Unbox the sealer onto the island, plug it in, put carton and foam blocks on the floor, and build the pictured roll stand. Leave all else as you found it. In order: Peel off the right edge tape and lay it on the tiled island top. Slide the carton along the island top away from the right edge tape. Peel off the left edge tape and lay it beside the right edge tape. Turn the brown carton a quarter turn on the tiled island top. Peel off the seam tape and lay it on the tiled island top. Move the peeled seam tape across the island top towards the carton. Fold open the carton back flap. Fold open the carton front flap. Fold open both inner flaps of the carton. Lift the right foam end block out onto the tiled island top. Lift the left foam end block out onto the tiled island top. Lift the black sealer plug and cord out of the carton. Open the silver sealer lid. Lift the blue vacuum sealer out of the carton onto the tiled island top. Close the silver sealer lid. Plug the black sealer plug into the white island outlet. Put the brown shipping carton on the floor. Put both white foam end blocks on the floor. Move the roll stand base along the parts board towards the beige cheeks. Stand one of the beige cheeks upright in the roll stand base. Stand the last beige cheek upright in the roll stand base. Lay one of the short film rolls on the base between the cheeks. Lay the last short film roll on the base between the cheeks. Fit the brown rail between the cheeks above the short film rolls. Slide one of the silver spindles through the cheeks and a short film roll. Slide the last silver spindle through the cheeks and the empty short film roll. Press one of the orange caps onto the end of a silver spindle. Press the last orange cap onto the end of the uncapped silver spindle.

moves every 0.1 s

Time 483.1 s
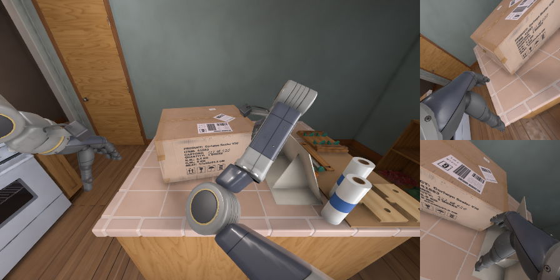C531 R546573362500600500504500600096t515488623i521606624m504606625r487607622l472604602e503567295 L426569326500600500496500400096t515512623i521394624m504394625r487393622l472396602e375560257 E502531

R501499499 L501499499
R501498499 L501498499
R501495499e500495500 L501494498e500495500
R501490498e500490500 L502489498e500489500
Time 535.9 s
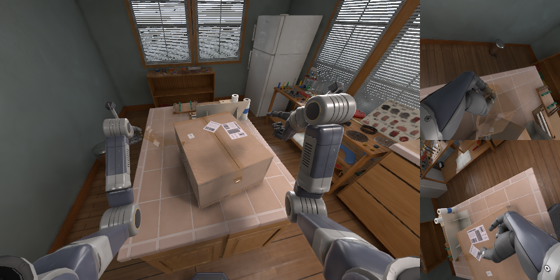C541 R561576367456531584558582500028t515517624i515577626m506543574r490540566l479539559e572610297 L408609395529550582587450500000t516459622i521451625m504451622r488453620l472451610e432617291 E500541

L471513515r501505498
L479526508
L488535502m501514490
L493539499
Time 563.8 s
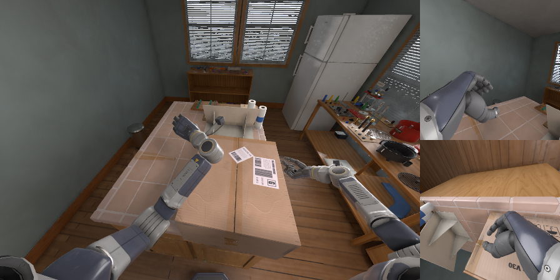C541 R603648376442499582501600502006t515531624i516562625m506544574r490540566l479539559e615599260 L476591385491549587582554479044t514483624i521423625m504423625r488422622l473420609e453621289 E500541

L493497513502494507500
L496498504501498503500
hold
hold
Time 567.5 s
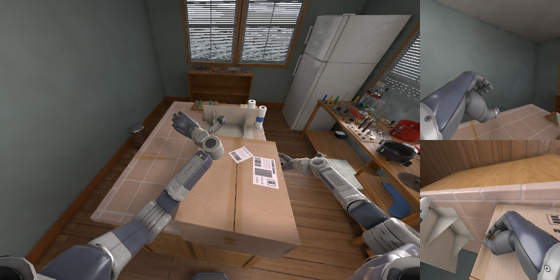C541 R591649389443499582499600501000t519538624i517553624m506544571r490540563l479539557e610600271 L473590390480545587577562486044t514483624i521423625m504423625r488422622l473420609e454619292 E500541

Ri512455462m500500497r500500497l501501497
Rm500500497r500500497
Rm500500497r500500497l500500498
Rm500500497r500501497l500500498
hold
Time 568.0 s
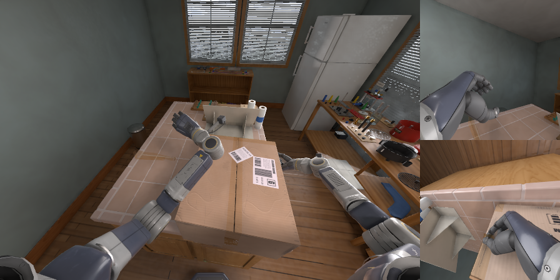C541 R591649389443499582499600501000t519540623i517553624m506544566r490541558l479540553e610600272 L473590391480545587577562486044t514483624i521423625m504423625r488422622l473420609e454619292 E500541

Rm500500497r500501498l500501498
R497501499499499497500
R501499498498500491500e508485503
R506496497496500485500m500501498r499501499l500501499
R508495497496499481500
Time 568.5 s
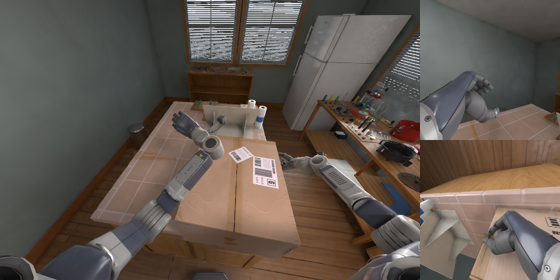C541 R593648389444507583510599499000t519541623i516554625m507545563r490542557l478541551e613595272 L473590391480545587577562486044t514483624i521423625m504423625r488422622l473420609e454619292 E500541

R508495497496499480500
R508494497495500481500
R507494497495500481500
R507494497495500481500
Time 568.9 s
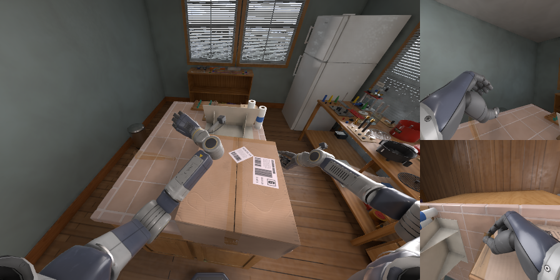C541 R598646388448526581537593494000t520542622i516555625m507545562r490542556l478542551e617581274 L473590391480545587577562486044t514483624i521423625m504423625r488422622l473420609e454619292 E500541

R507493497496500481500
R507492497496500481500e496460519
R507492497495500481500
R507491497495500481500e491471518
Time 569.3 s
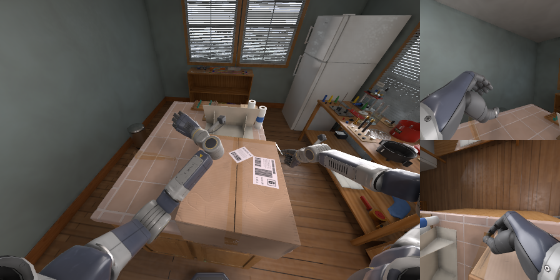C541 R602643387456541580558581491000t520542622i516556625m507545562r490542556l478542551e617565280 L473590390480545587577562486044t514483624i521423625m504423625r488422622l473420609e454619292 E500541

R506491497496501480500t503543468r500501499e492484514
R506490498496501480500e493492511
R506489498496501481500e493493510
R505489498496501481500e493496510
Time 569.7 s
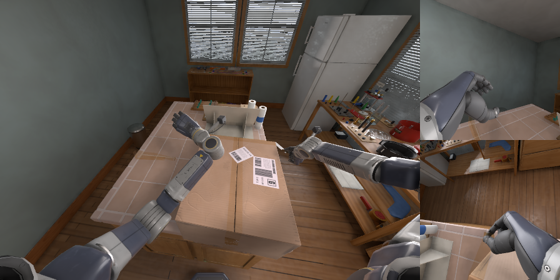C541 R605638386471557577580559487000t520543622i516556625m507545562r490543556l478542551e615558284 L473590390480545587577562486044t514483624i521423625m504423625r488422622l473420609e454619292 E500541

R504488498496501481500e493499510
R503488498496501481500e493502510
R502488498496501480500e492503511
R501488498496501480500e491503512
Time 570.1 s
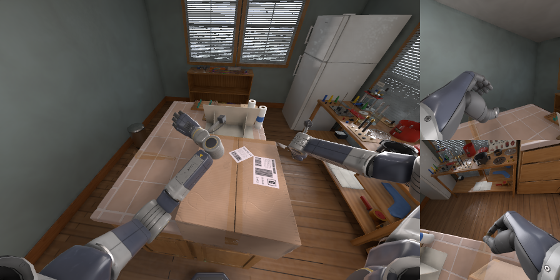C541 R607632386489566574593534484000t520543622i516556625m507545562r490543556l478542551e612558287 L473590390480545587577562486044t514483624i521423625m504423625r488422622l473420609e454619292 E500541

R501488498497501481500e491505512
R500488499497501481500e490508513
R499487499497501481500e490510513
R498487499498501481500e490509512
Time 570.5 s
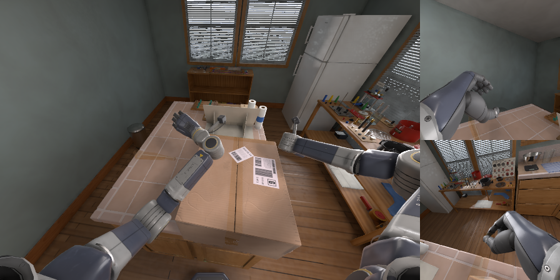C541 R608627386507570571598507483000t520543622i516556625m507545562r490543556l478542551e609560291 L473590390480545587577562486044t514483624i521423625m504423625r488422622l473420609e454619292 E500541

R498489499498501480500e489510513
R497489499498501480500e488512512 Le498498503
R496488499498501481500e488513512
R496489499498501481500e488512511
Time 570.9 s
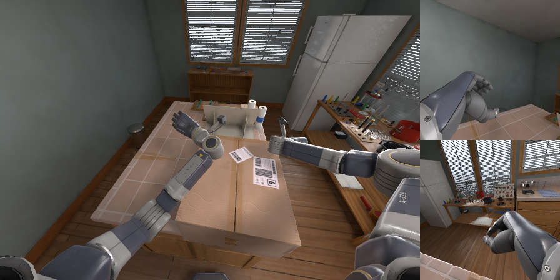C541 R607622386526567569596479484000t520543622i516556625m507545562r490543556l478542551e605564295 L473590390480545587577562486044t514483624i521423625m504423625r488422622l473420609e454618292 E500541

R495489499499500480500e488513510
R495489499499500480500e487513511
R494490499499500481500e488513509
R493489500499500481500e488515508
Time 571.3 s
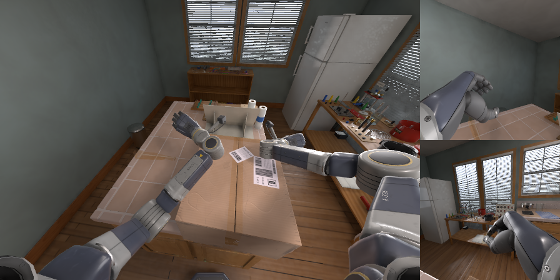C541 R605617386541560568588456485000t520543622i516556625m507545562r490543556l478542551e601569299 L473590390480545587577562486044t514483624i521423625m504423625r488422622l473420609e454618292 E500541

R490487500500499481500e487511509
R486483500502498482500e487504510
R483478500503497484500e489504508
R482472500504497490500e495503503
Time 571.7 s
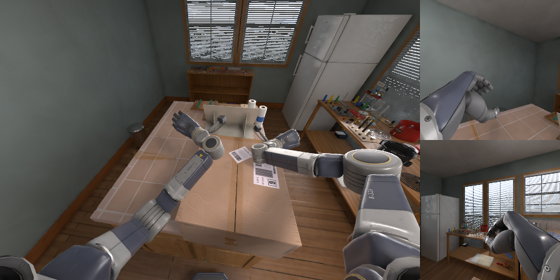C541 R598610387553546571573433489000t518543622i517554624m507545562r490543556l478542551e597572301 L473590390480545587577562486044t514483624i521423625m504423625r488422622l473420609e454618291 E500541

R485467499505497495500i512454464e498495502
R486465499506497497500e498488503
R485464499506496498500e499486503
R484463499506496498500e497484504
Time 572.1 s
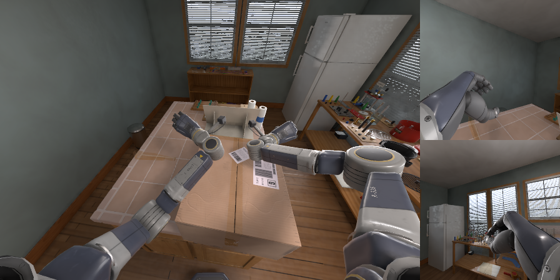C541 R590596388550539577571431488000t518544622i517553624m507545562r490543556l478542551e596568302 L473590390480545587577562486044t514483624i521423625m504423625r488422622l473420609e453619291 E500541

R485462499506496498500e496483504
R485463500505496499500
R485465499505496499500
R485465499506496498500
